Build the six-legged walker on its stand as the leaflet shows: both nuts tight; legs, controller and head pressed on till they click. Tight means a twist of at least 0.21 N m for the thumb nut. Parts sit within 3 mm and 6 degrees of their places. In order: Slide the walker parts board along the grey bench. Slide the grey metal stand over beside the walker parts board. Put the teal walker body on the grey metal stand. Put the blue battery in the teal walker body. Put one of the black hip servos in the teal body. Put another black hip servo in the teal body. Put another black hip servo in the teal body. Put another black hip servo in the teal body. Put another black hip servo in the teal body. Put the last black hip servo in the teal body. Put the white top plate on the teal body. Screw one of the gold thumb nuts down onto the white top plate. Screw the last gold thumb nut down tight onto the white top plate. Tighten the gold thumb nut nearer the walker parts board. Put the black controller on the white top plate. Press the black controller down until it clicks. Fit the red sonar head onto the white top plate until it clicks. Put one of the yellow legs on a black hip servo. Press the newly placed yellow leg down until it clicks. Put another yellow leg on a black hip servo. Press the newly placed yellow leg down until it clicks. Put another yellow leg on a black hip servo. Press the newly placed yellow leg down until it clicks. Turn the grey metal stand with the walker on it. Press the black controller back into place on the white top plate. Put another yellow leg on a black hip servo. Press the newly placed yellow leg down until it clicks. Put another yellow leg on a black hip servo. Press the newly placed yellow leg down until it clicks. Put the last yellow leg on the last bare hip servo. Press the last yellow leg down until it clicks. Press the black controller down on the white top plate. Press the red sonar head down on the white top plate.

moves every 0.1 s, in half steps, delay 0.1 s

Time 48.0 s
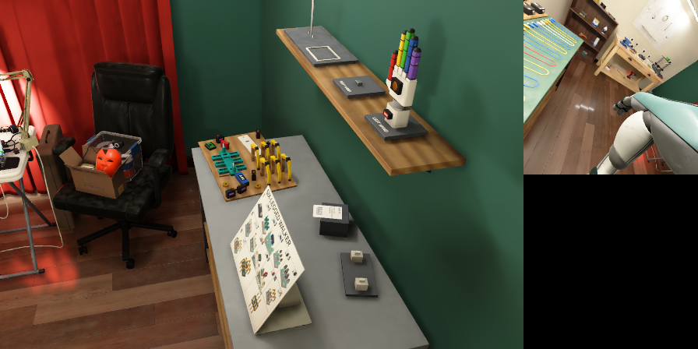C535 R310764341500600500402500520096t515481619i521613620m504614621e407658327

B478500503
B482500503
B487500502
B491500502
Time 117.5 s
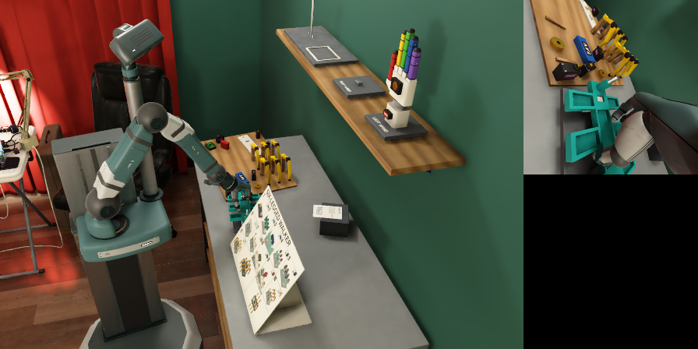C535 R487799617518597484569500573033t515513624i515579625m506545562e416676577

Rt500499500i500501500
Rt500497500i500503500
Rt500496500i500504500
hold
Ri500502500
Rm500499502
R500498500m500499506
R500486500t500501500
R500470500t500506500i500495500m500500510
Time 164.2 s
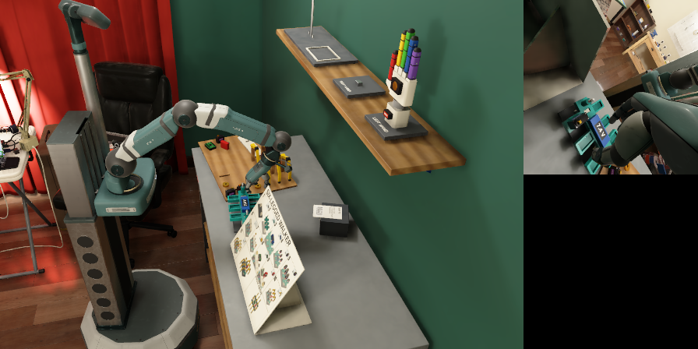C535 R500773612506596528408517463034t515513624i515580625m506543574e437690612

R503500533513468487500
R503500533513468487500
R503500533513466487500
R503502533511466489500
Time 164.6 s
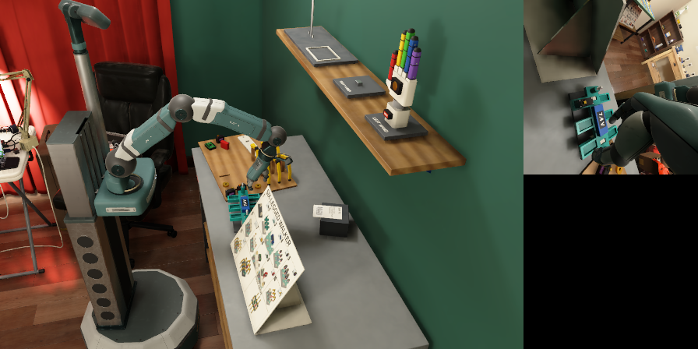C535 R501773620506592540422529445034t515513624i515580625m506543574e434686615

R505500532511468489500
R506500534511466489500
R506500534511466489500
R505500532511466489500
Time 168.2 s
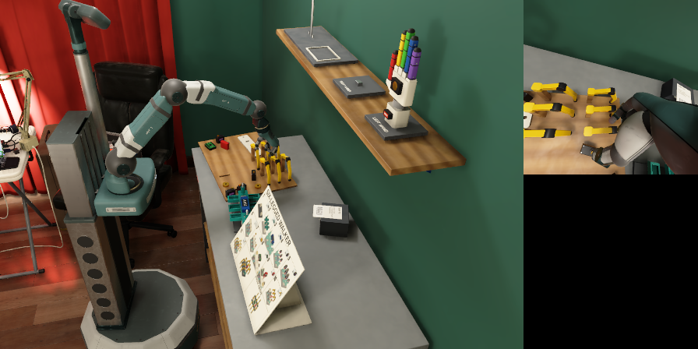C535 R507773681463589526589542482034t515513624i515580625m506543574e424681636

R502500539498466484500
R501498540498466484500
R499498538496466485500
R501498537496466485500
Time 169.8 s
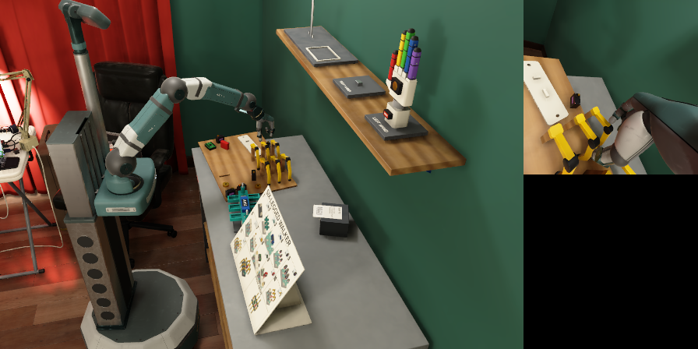C535 R509773712505599490573503568034t515513624i515580625m506543574e421685648

R498500540493470478500
R497500538493470478500
R499500538493472478500
R499502538493472478500
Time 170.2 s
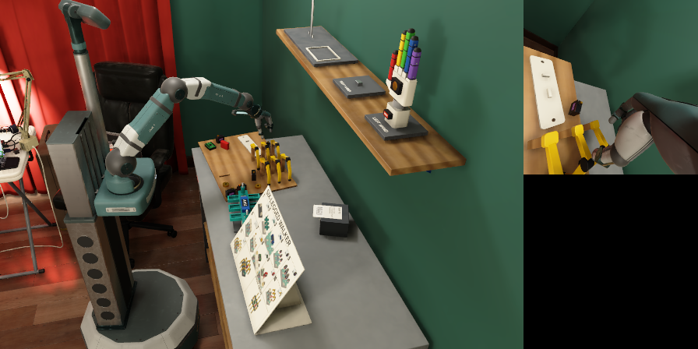C535 R510773720523596488556497583034t515513624i515580625m506543574e421686651

R498502537492472476500
R498502537492472476500
R497502538492472476500
R499502538490474475500
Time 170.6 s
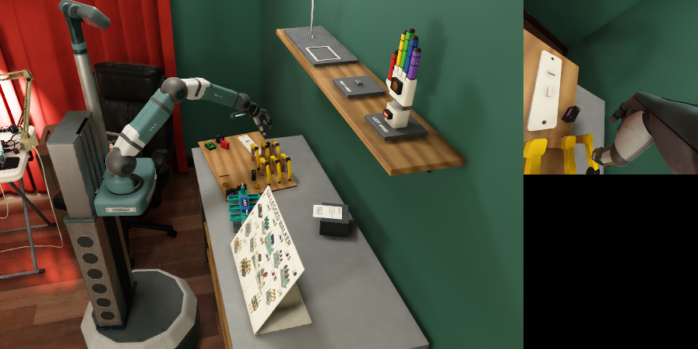C535 R511773728542590489537495593034t515513624i515580625m506543574e420688655

R499502538490474475500
R499504538490474475500
R499510538492476473500
R499538531493480478500
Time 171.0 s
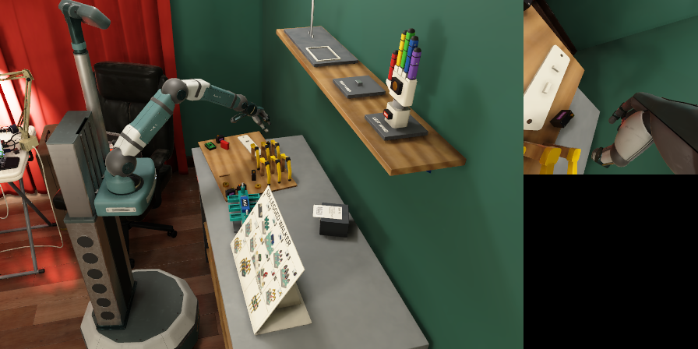C535 R511773737560580492517497599034t515513624i515580625m506543574e420691658

R500566526494484482500
R499580516497490490500
R499576506
R497560500
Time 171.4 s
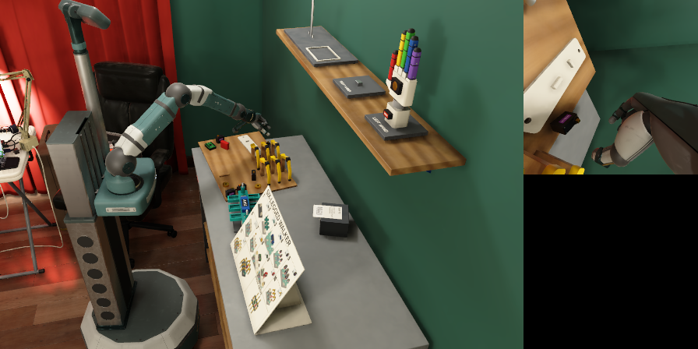C535 R512785742570571496505500600034t515513624i515580625m506543574e422698663

R499544498500500500500
R500524500
hold
hold
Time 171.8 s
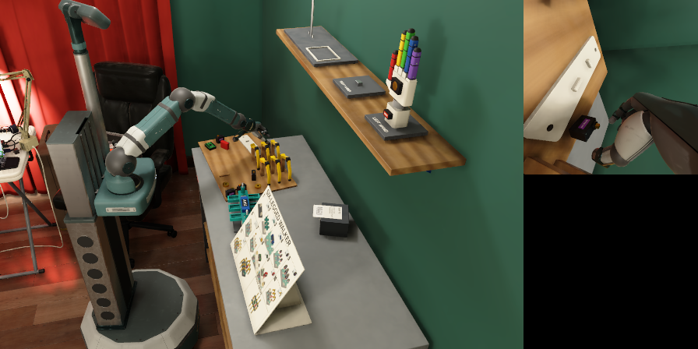C535 R512795742571571497505500600034t515513624i515580625m506543574e425704665

hold
hold
R500506500501502504500
R500512500502504509500
R500524500502506509500
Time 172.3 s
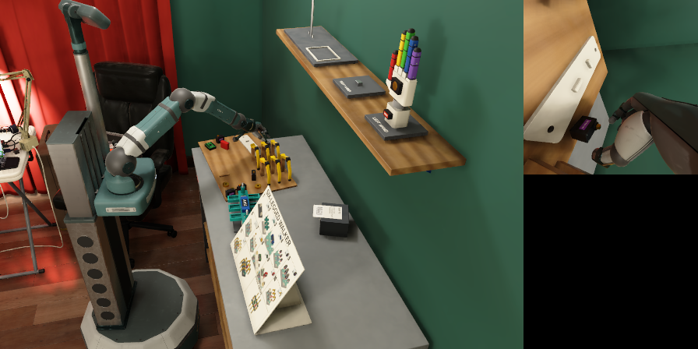C535 R512795743569572496506500600034t515513624i515580625m506543574e425704665

R499532498501504507500
R500532500
R500526500
R500516500
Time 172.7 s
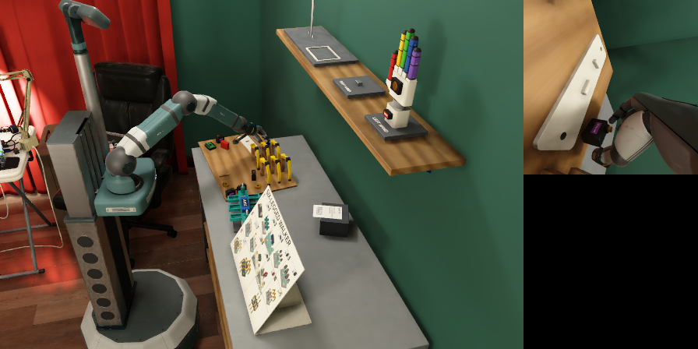C535 R512802742566575495508500600034t515513624i515580625m506543574e426708666

hold
hold
Rt500506500i500495500
hold
Ri500495500
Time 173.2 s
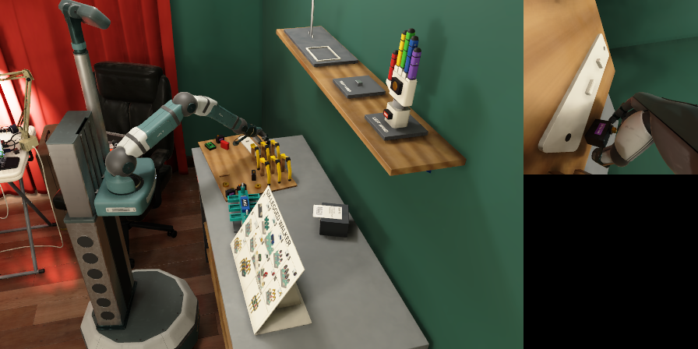C535 R512803743566575495508500600032t515514624i515579625m506543574e426709667

Rt500504500i500495500
Rt500504500
Rt500504500i500496500
Rt500499500i500499500
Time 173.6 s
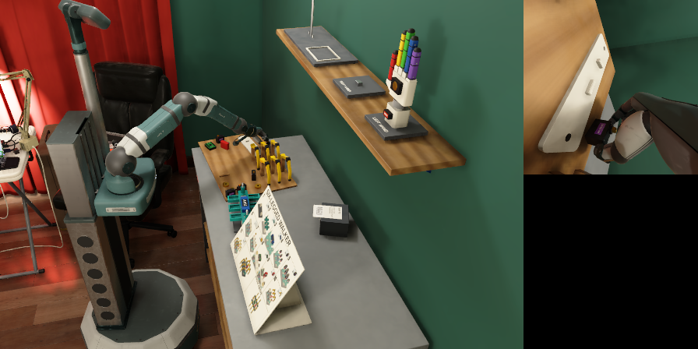C535 R512803743566575495508500600023t515520625i515573625m506543574e426709667

Rt500506499i501493499m500500499
Rt501514497i502486497m500500497
Rt502520495i503481495
Rm500500497
Rt501520495i502481495m500500497
Rm500500497
Rm500500497
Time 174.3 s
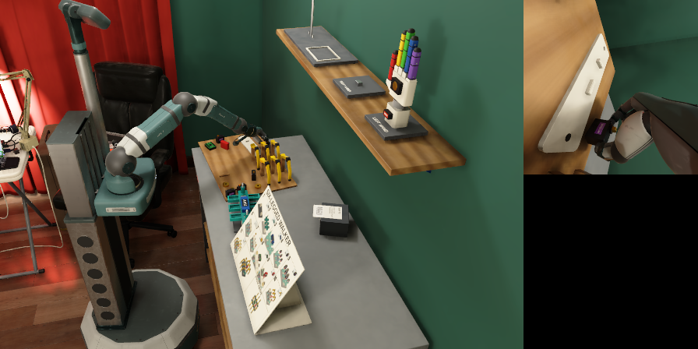C535 R512803743566575495508500600020t515522624i516571625m506543569e426709667

Rm500500497
Rt502517496i502484496m500500497
R500500500501504507500t501512498i501488498m500500497
R500498500501508512500t501509499i501491499
R503498500503512518500t501507499i501493499m500501498
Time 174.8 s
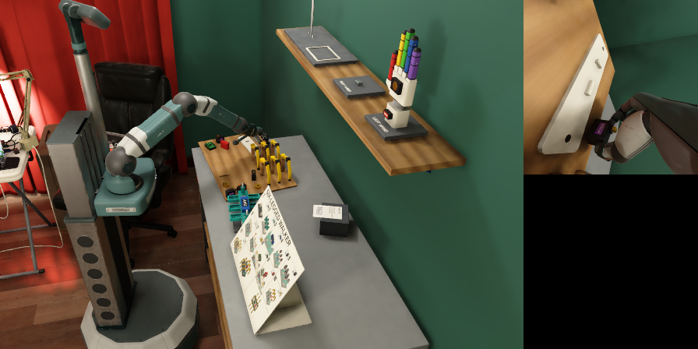C535 R512803743563577494510500599021t515522624i515572625m506543565e427709667

R506498501504516522500t501505499i501494499
R506498501505520526500t501504499i501495499m500501501
R506498501506522528500i501496499m500500502
R504498502506524528500t501504500i501497500m500500503
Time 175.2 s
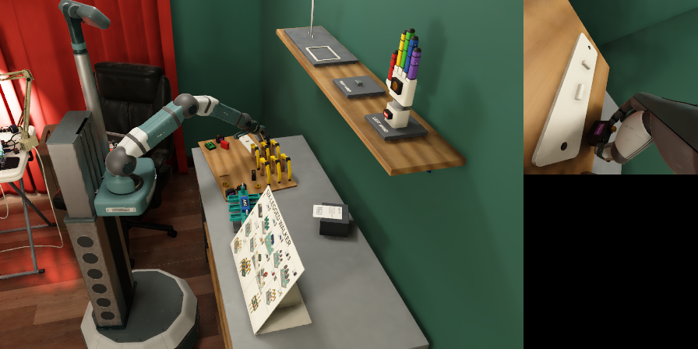C535 R512803743549587489523499597022t515521624i515572625m506544564e428711667

R504500502508526527500t501503500i500497500m500499503
R504500499508526524500i500497500m500500503
R504500499510528523500m500500503
R504500499512528521500i500497500
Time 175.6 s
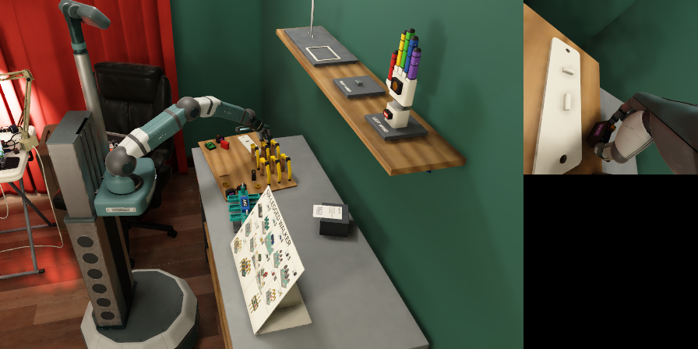C535 R512803743529595487541500591023t515521625i515572625m506544568e429715667

R504500499513528520500m500500502
R506500498512530519500t500502500
R506500498513530517500i500498499
R505500496513530517500m500500501
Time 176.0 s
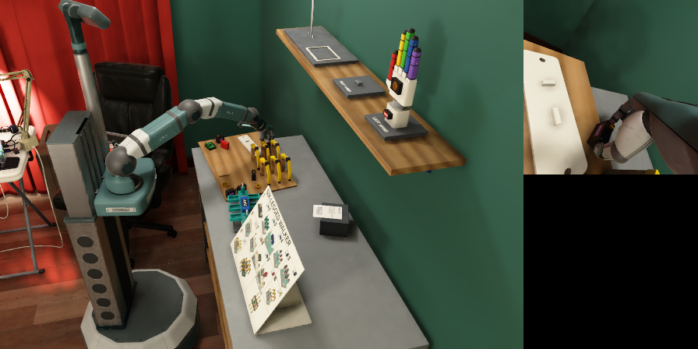C535 R512803743512599491560500580023t515520625i515573626m506544570e431717667

R505500496515530516500
R503500498514526512500
R500500497513522510500
R500500497509518508500t501502499
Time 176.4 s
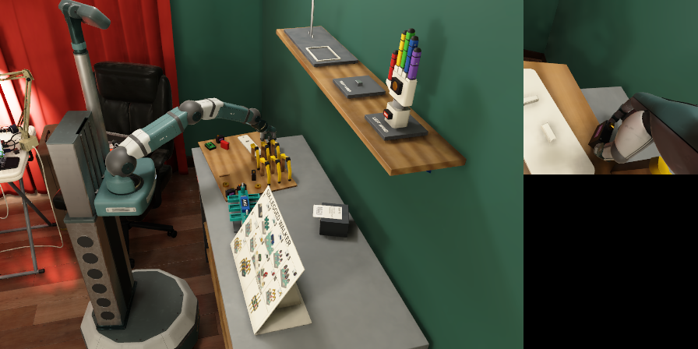C535 R513803742500600501575499566023t515520625i515573625m506544571e432718666

R502500499506512505500
hold
R500500500501502502500
hold
